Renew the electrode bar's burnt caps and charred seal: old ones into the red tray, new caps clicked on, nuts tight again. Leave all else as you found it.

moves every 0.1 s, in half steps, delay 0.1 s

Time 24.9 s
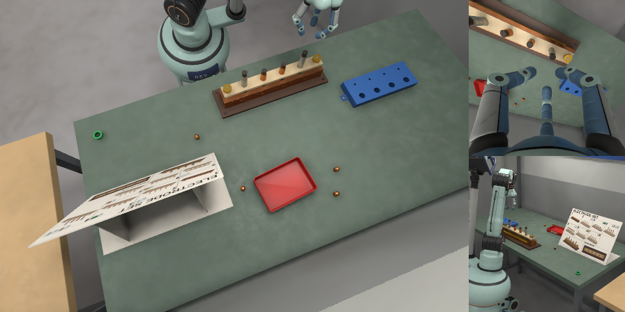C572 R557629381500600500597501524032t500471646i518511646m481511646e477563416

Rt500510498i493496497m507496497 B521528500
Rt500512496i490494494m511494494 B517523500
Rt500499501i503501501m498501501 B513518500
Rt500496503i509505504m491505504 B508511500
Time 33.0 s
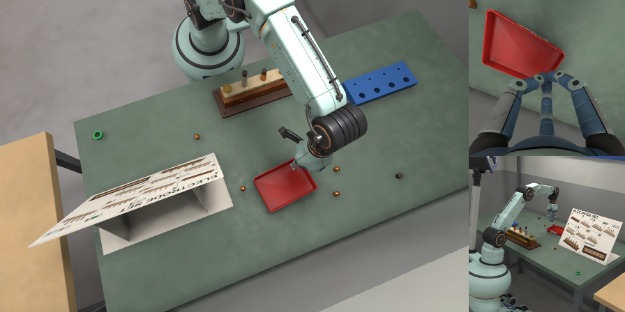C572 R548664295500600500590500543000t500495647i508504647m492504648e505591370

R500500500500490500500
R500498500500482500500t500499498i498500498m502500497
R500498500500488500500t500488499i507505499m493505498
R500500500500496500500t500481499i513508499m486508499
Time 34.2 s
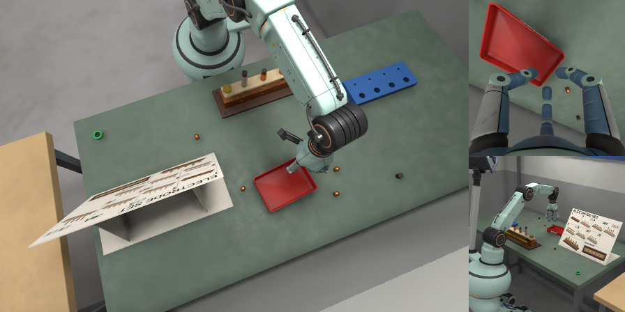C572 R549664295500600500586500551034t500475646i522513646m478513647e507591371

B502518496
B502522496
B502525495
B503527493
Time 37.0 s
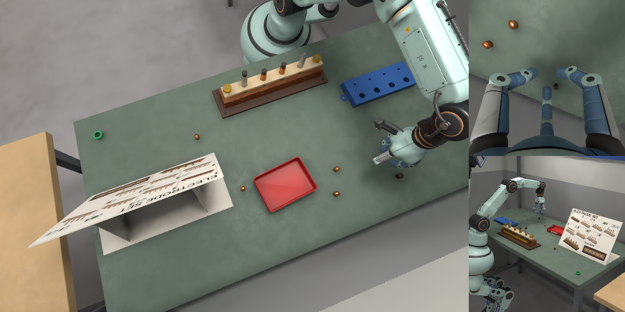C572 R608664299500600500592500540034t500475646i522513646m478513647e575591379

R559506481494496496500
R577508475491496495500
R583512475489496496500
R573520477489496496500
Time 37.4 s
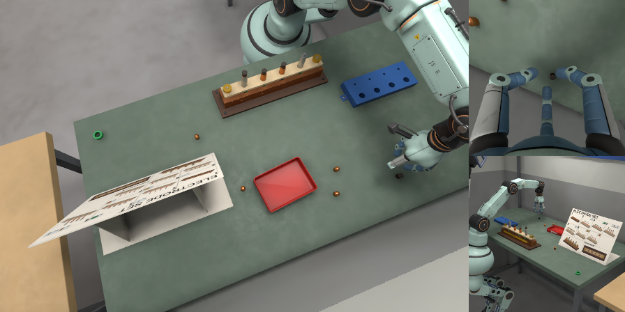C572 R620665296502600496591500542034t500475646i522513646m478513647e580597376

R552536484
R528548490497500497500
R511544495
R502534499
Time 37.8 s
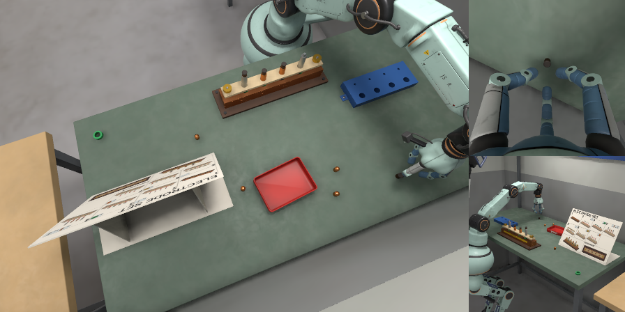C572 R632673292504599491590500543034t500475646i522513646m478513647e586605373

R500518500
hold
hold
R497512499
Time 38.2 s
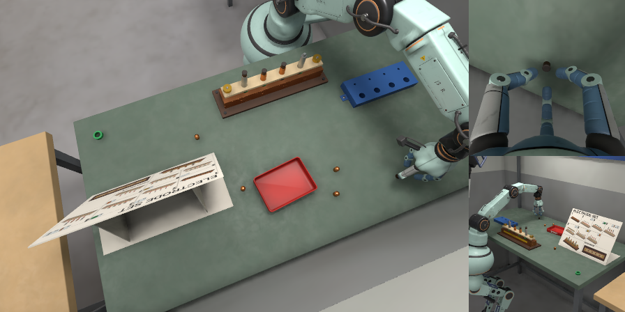C572 R632677292505599491590500543034t500475646i522513646m478513647e586605373

R496526495
R498534495
R499532498
R498530501
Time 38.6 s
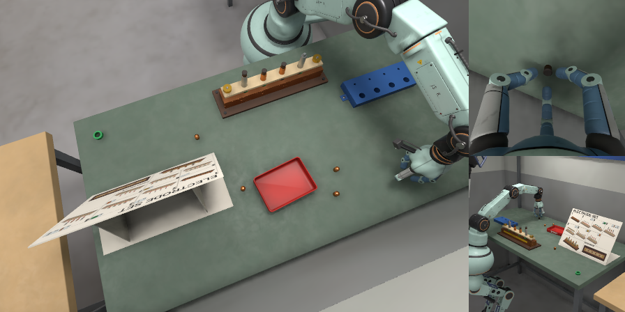C572 R632682291505599491590500543034t500475646i522513646m478513647e586607372

R498526501
R500516500
hold
hold
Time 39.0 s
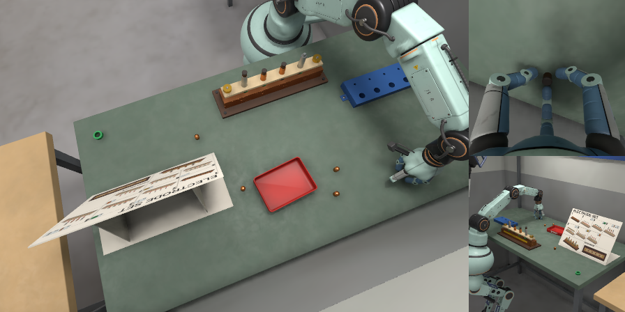C572 R631686291505599491590500543034t500475646i521512646m478513647e586608372

Rt500504501i497498501m505497500
hold
Rt500505500m505497500
Rt500506500i497498501m505497500
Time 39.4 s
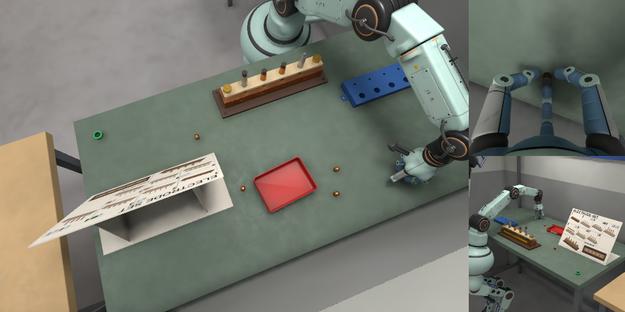C572 R631686291505599491590500543026t500479647i519511646m483510647e586608372

Rt500506500i496498501m505497500
Rt500505500m505497500
Rt500506500i496498500m505497500
Rt500506500i496497500m505497500
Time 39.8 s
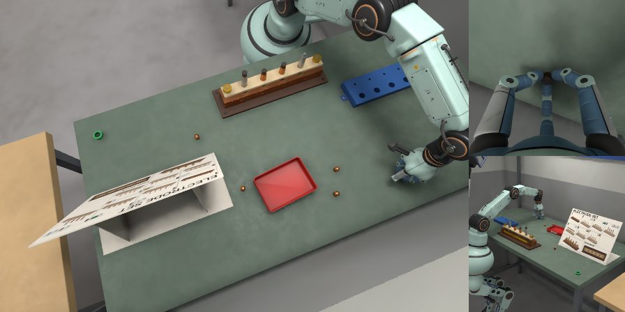C572 R631686291505599491590500543014t500486647i514508647m488507647e586608372

Rt500500499i498499500m501499499
Rt500504497i495497497m507496496
Rt500509495i490494494m512493492
Rt500512494i487492492m515491491
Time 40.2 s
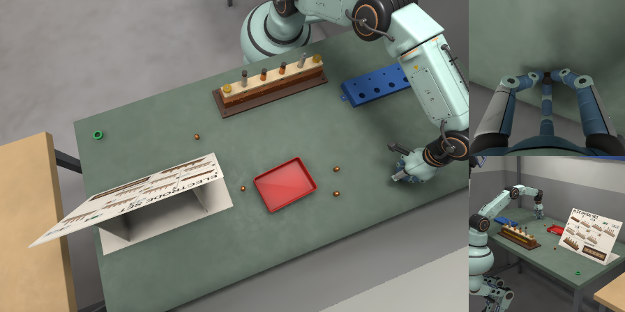C572 R631687291505599491590500543011t500487646i513508646m489506647e586608372

hold
Rm514493492
hold
hold
R500482500
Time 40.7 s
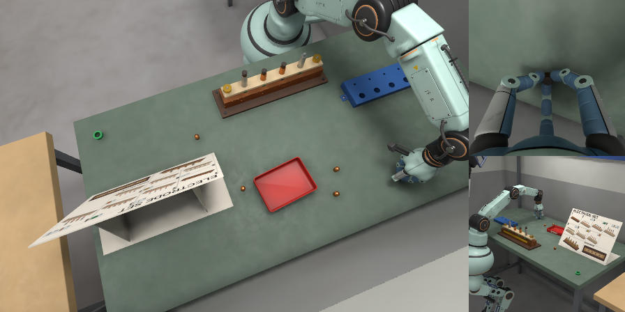C572 R631687291505599491590500543010t500488646i513508646m489505646e586608372

R500460500
R500438500
R500426500
R500436500
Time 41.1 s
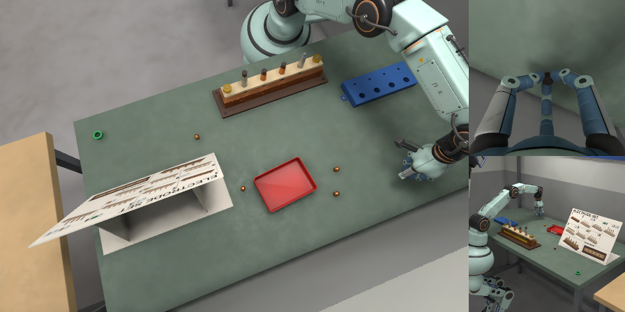C572 R631674291505599490590500543010t500488646i513507646m489505646e586605373

R500454500
R500476500
hold
Rt500510495m515494492
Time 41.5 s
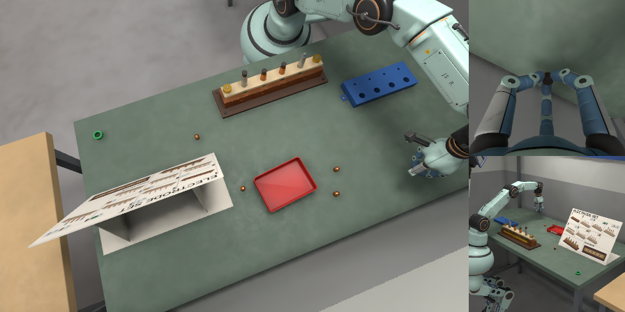C572 R631668291505599490590500543010t500488646i513507646m489505646e586605373

hold
hold
B500498500
B500494500
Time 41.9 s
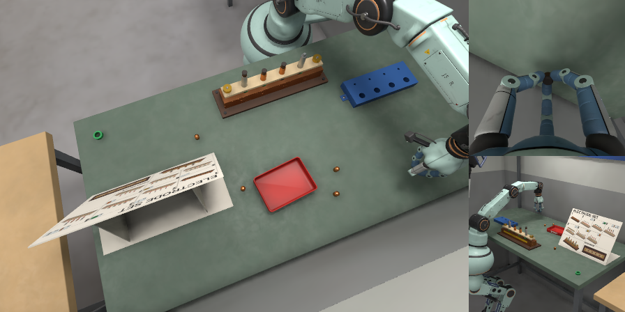C572 R631668291505599491590500543010t500488646i514507646m490506646e585605373

B499489500
B499484500
B498479500
B498476500
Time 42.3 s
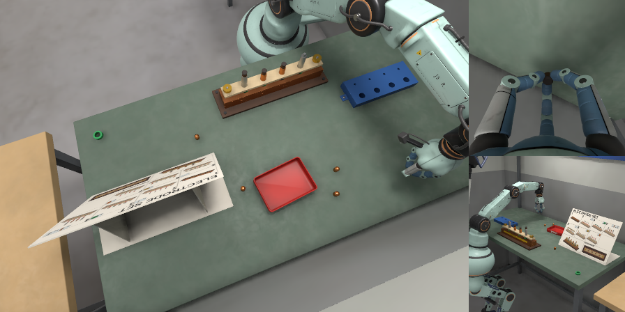C572 R625668290505599491590500543010t500488646i514507646m490506646e579605372

B498473500
B498470500
B498467499
B497465499
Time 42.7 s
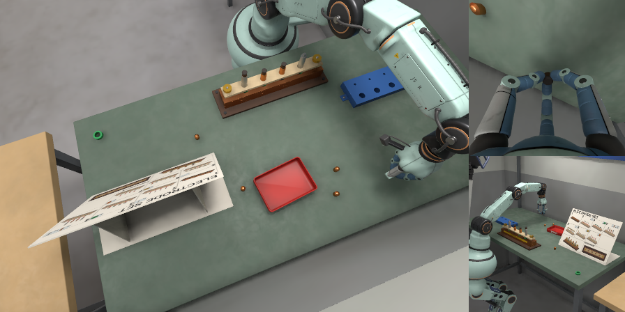C572 R611668289505599491590500543010t500488646i514507646m490506646e566605371

B497464500
B497464500
B498464500
B498464500
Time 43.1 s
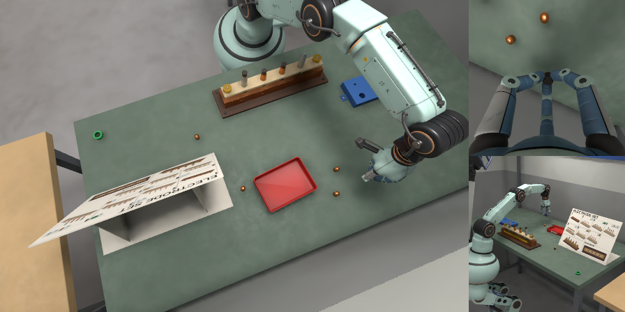C572 R597668287505599491590500543010t500488646i514507646m490506646e554605369

B497465500
B497467500
B498469500
R502500499i486493492m514495492 B498472500
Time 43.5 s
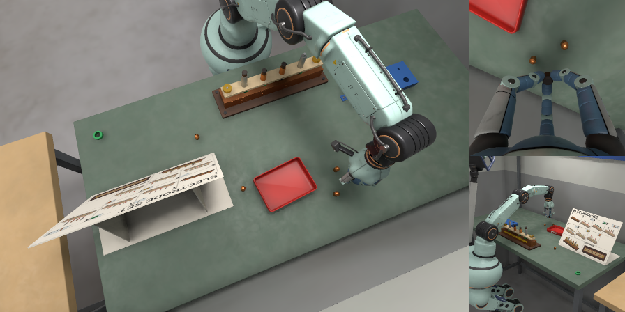C572 R580668285505599490590500543010t500488646i514507646m490506646e535605367

B498475499
B498478499
B499483500
B499487500
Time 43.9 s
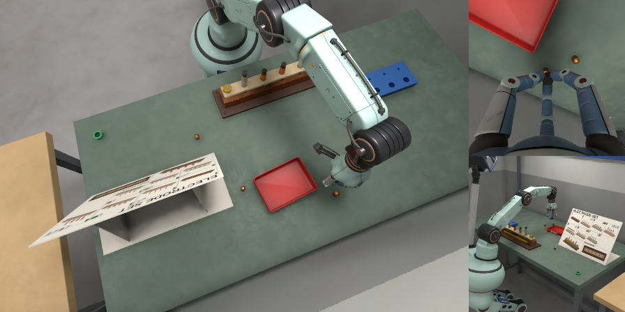C572 R570668284505599491590500543010t500488646i514507646m490507646e525605366

B499492500
B500496500
hold
hold
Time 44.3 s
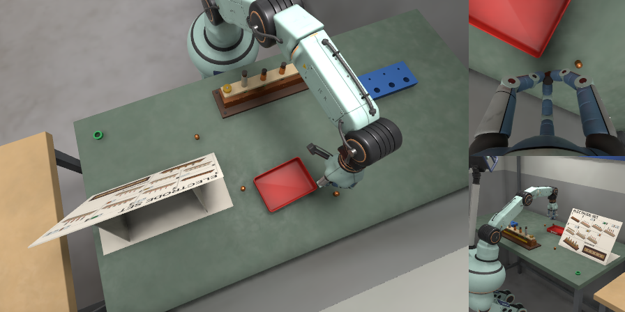C572 R568668283505599491590500543010t500488646i514507646m490507646e523605365

hold
hold
Ri485494492m513493492
hold
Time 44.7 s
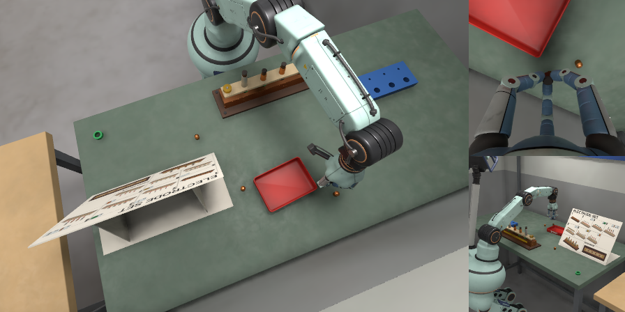C572 R568668283505599491590500543010t500488646i514507646m490507646e523605365

hold
R485496506503500501500
R469494514505498502500
R448490521506498504500
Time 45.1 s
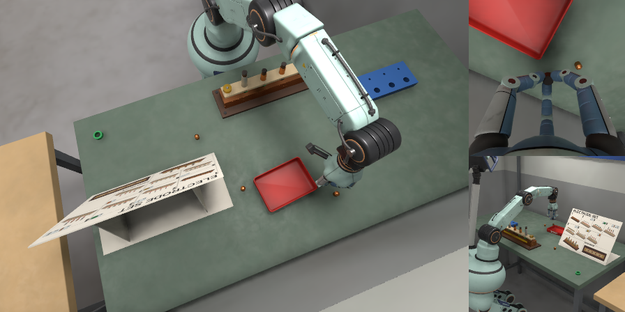C572 R566667284504600492590500543010t500488646i513508646m489506646e522604366

R435488526509498505500
R433492527511498504500
R442504523511498504500
R461524515506498504500
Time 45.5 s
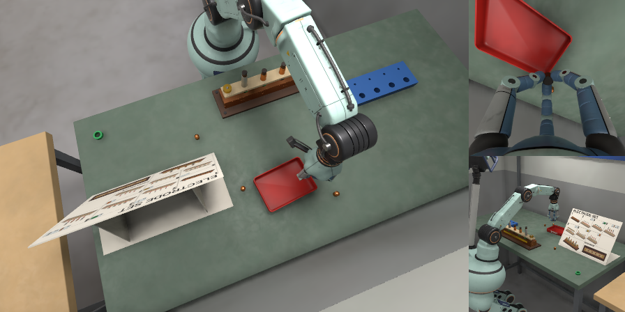C572 R551666290501600499589499545010t500488646i513508646m489506646e514594370

R480540509t501509496i486492492m515495492
R491542504
R496532502
R500518500
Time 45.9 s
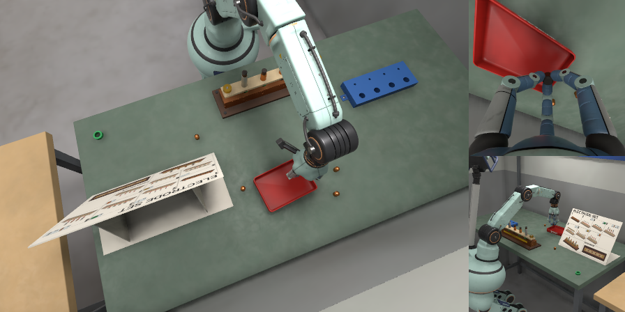C572 R548674291500600500589500545010t500488646i513508646m490507646e513594369

hold
hold
Rt501509495m513493492
R500502500
R496512502
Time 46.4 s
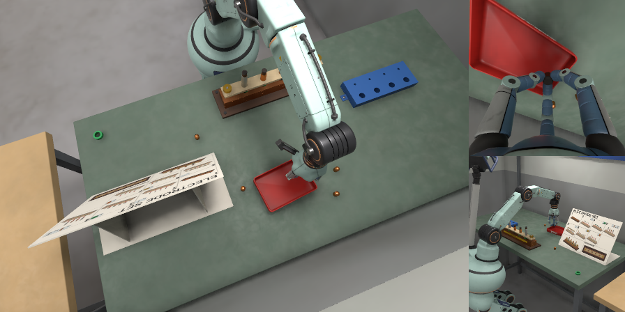C572 R548675291500600500589500545010t500488646i513508646m490507646e513594369

R495524502
R495530502500502500500
R497532503
R500532500
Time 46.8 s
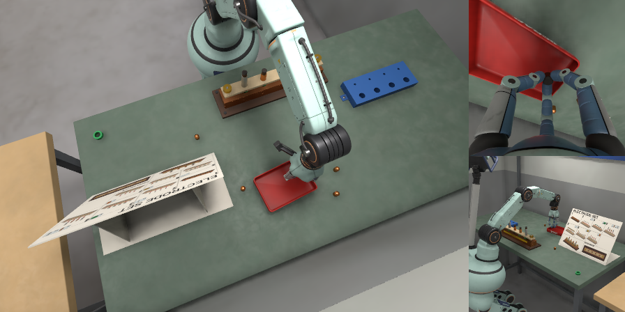C572 R547680292500600500589500545010t500488646i513508646m490506646e513595369

R500526500t501507497i489495494m511495495
R500514500t500502499i496498498m504498498
Rt500499500i501500500m499500500
Rt500497500i503501500m497502500
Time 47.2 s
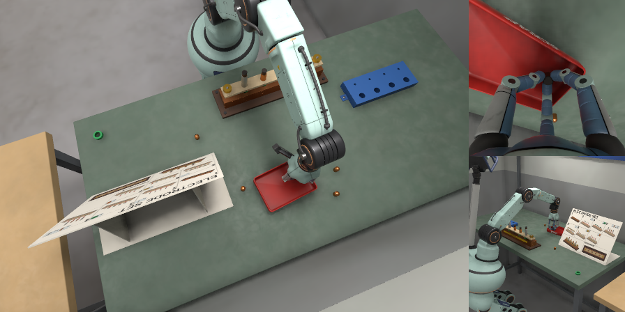C572 R547685292500600500589500545011t500488646i514508646m489507647e514596368

Rt500495500i504502500m496503500
Rt500493500i505503500m493504500
Rm495503500
Ri500501500m497501500
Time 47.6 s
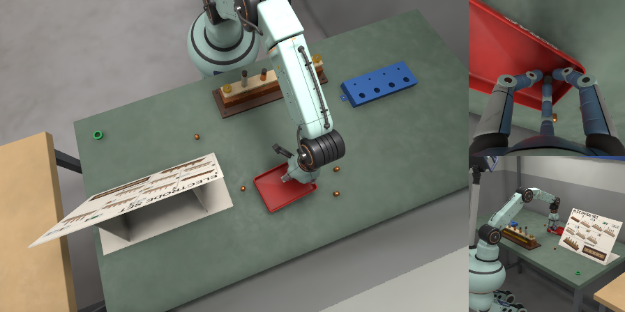C572 R547685292500600500589500545024t500481646i519510646m484510647e514596368

hold
hold
R500484500
R499464503t500497500i503501500m497502500
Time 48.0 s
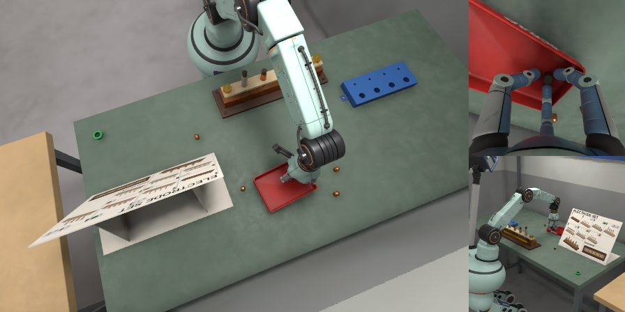C572 R547684292500600500589500545026t500479646i518511646m482510647e513595368

R498446516500502500500
R498438531500506500500
R495444559500512500500
R495456583500516500500
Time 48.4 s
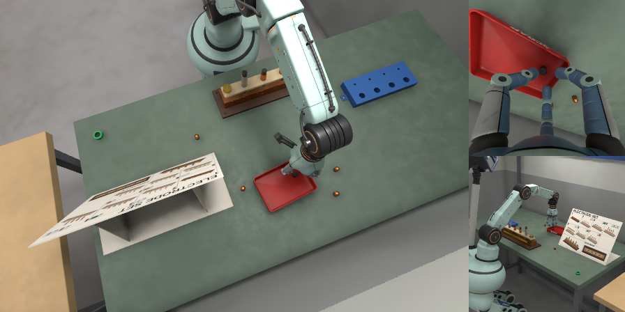C572 R547672299500600499592500540032t500476646i521512646m479512647e511586376

R493462595503518501500
R491464595503520501500
R492466597503520501500
R492466597503520501500
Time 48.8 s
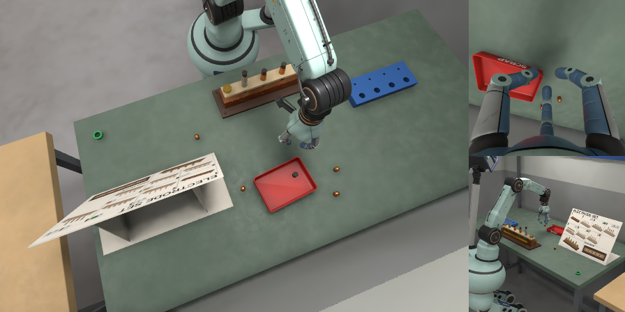C572 R545663320500600499596500526032t500476646i521512646m479512647e505572393

R492464597502520499500
R491466595502518499500
R492466597503518501500
R493464599503520501500
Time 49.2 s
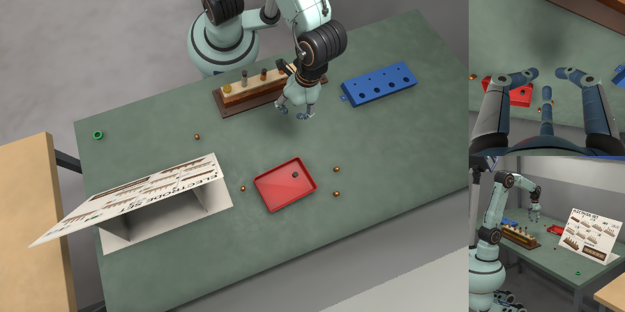C572 R543657339500600499599500514032t500476646i521512646m479512647e499565406

R492466597503520501500
R492466597503520501500
R493464595502520499500
R491466595502520499500
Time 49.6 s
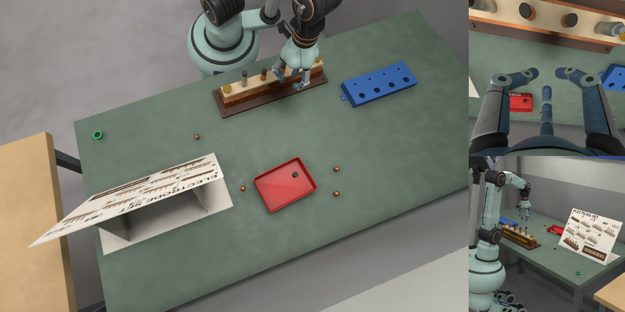C572 R541649360500600499600500498032t500476646i521512646m479512647e489560423

R493476584504518500500
R495490568504514500500
R498514546503510501500
R499534527
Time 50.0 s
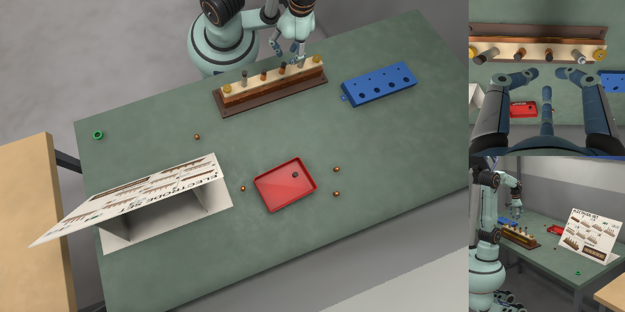C572 R539645377500600499599500486032t500476646i521512646m479512647e477559434

R500540511
R500534504
R500520500
hold
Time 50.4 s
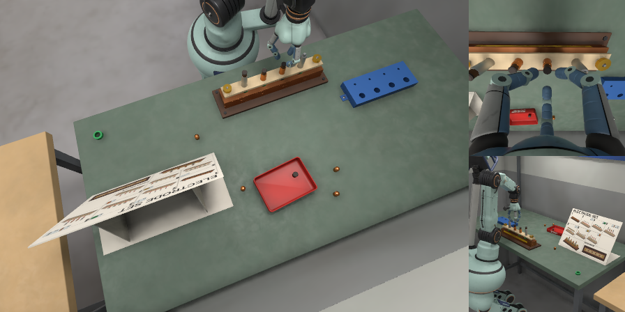C572 R539653379500600500599500485032t500476646i521512646m479512647e478559433

R500500500
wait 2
R500510500
R500520500
R500526500
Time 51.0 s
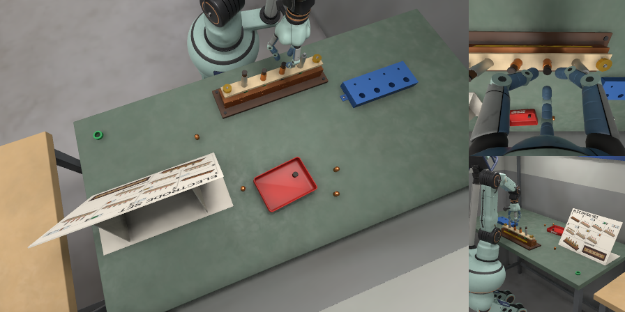C572 R539655379500600500599500485032t500476646i521512646m479512647e478559432

R498528501
R500526500
R500522500500502500500
R500514500
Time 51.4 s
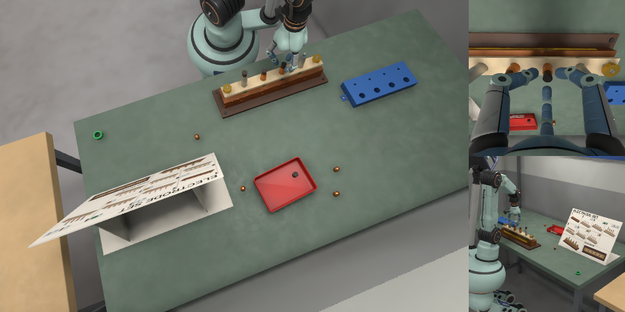C572 R539660379500600500599500485032t500476646i521512646m479512647e480559431

hold
hold
Rt500504500i496498500m505497500
hold
Rt500504500
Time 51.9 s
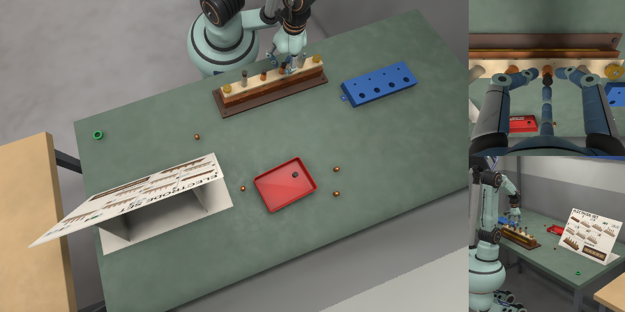C572 R539662380500600500599500484031t500477646i520512646m480512647e480559431

Rt500504500i496498500m505497499
Rt500504500m505497499
Rt500504500i496498500m504497500
Rt500504500i496498500m503498500
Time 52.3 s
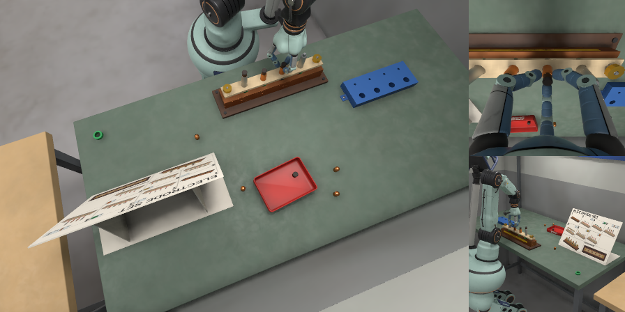C572 R539662379500600500599500484017t500483646i515509646m487508646e480559431

Rt500504500i496498500m504498500
Rt500504500i501500500m500501500
Rt500502499i496498498m504498498
Rt500507496i489494494m511494494
Rt500512493i483490490m517490489
Rt500513493i482489489m517490489
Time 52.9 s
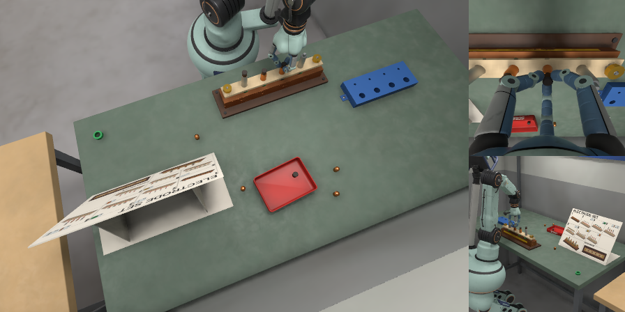C572 R539662379500600500599500484011t500487646i513508646m489506646e480559431

hold
Rt500512494i483490490
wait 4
R500496500
hold
hold
R500486500
R498472501
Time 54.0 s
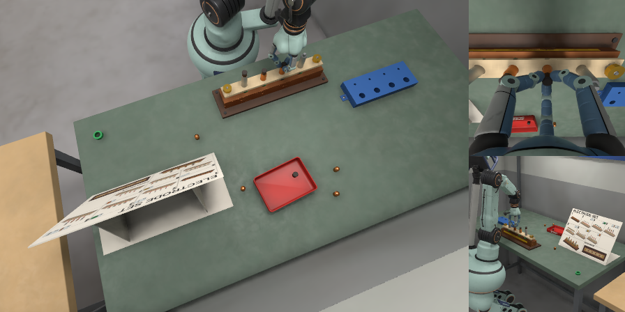C572 R539662379500600500599500484010t500487646i512507646m489506646e480559431

R500464500
R499466498t500512493m517493490
R499464487
R498462470500502500500
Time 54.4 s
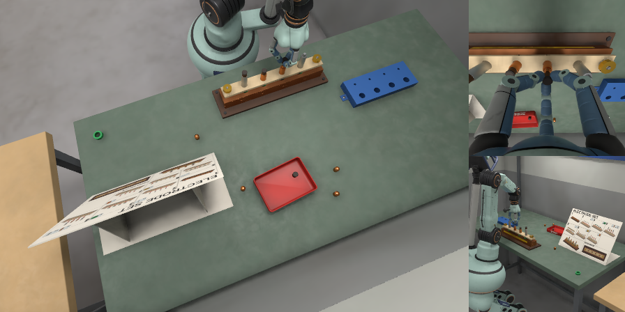C572 R539654379500600500599500484010t500487646i512508646m489505646e478559433

R495478443500506500500i484489490
R492498421500508500500
R491510406500508500500
R491516399498508501500
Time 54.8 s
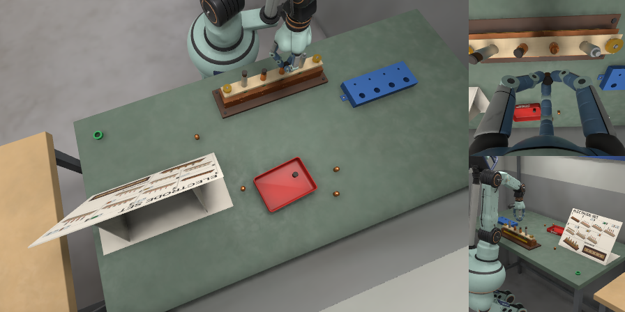C572 R538650368500600500598500481010t500488645i512508646m489505646e483559430

R488518394498510501500i484488489m517495491
R488518394498510501500
R488518394498510501500
R489518396498510501500
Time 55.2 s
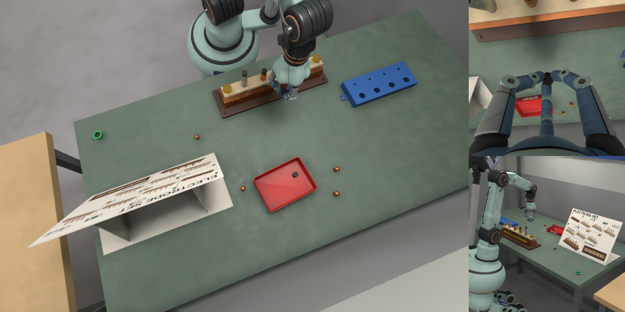C572 R535654342500600501596500473010t500488645i513507646m490506646e496563411

R488518394498510501500
R488518394498510501500
R489518396497508499500i481491489m515492491
R489518396496508500500
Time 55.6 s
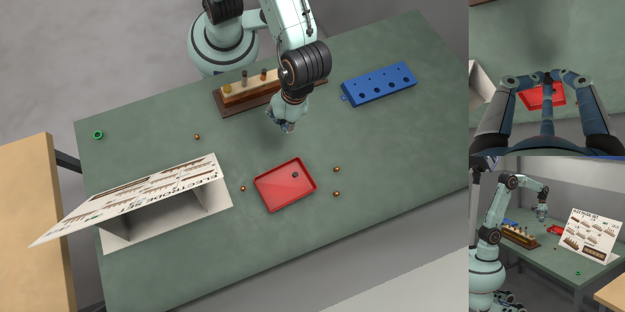C572 R533658319500600501594501466010t500488645i514506646m491507646e501571393

R488518394498510501500
R491518395498510501500
R491522399498510501500t500511495i481491488m515491491
R491528410497508499500
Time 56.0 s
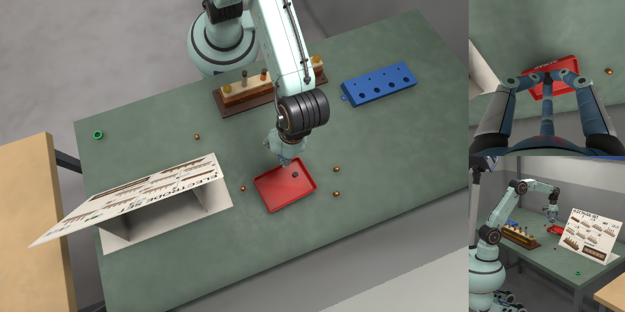C572 R531661296500600501591500459010t500488645i514507646m491507646e505585375

R494542435497506499500
R497554464
R500548485
R500536496498500501500
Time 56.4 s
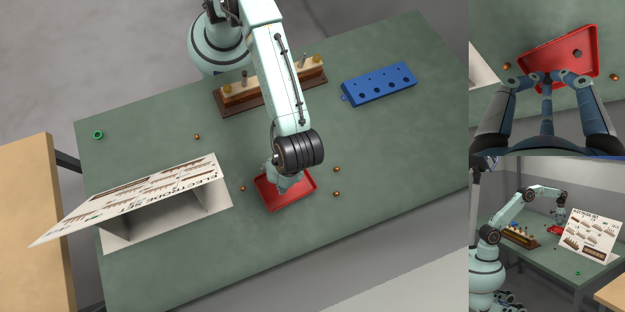C572 R530671284500600501590500456010t500488646i513507646m490506646e506595366

R500520500
hold
R500500500
Ri481492489
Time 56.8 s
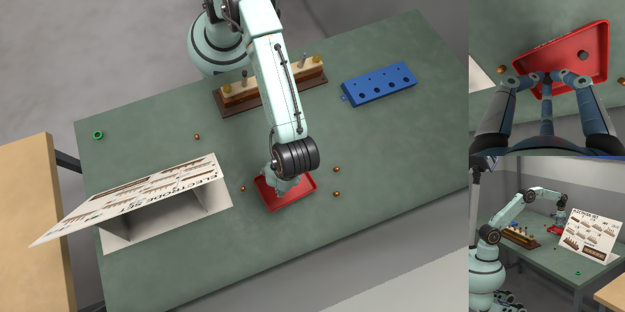C572 R530675284500600500590500456010t500488646i513507646m490506646e506595366

hold
hold
hold
R500502500
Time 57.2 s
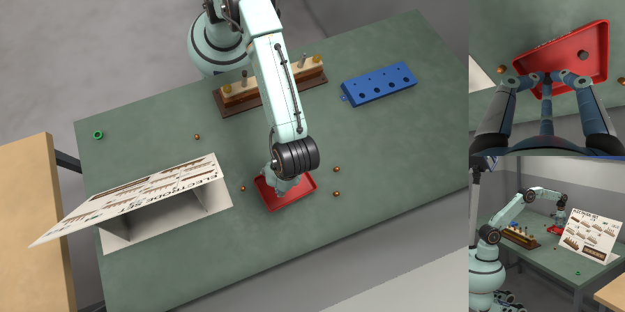C572 R530675284500600500590500456010t500488646i512508646m489506646e506595366

hold
hold
hold
R501512497
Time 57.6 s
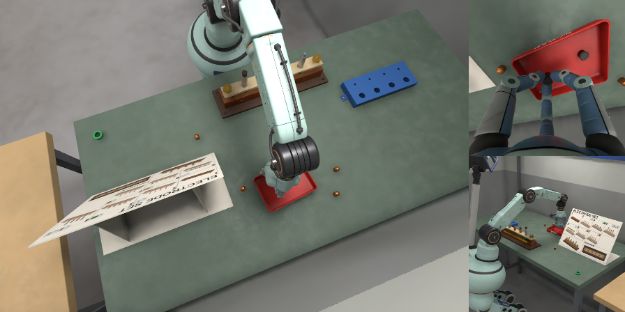C572 R530675284500600500590500456010t500488646i512508646m489506646e506595366

R502526495m518492489
R502532495
R501532497
R500532500
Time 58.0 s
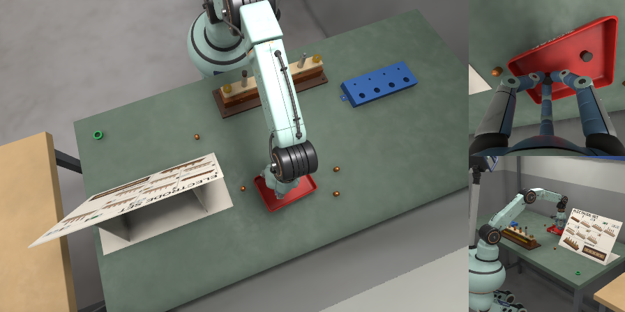C572 R530679283500600500590500456010t500488646i512508646m489506646e506597365

R501528502t500508496i487492493m514495493
R500516500t500503499i495497498m505498498
Rt500499500i501500500m499501500
R500500500t500497500i503501500m497502500
